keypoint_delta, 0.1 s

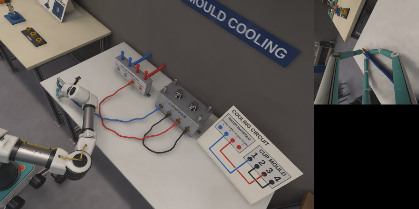R -415 1015 776, -58 59 57, 42 81 -41, 28, tips 0 -22 200, 18 8 198, -18 8 198. Base. Camera 1030, 14 81 57, 98 -18 0

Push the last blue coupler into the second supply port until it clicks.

R499505501499497501503504497t500502500i500503501m499504501 B500500500
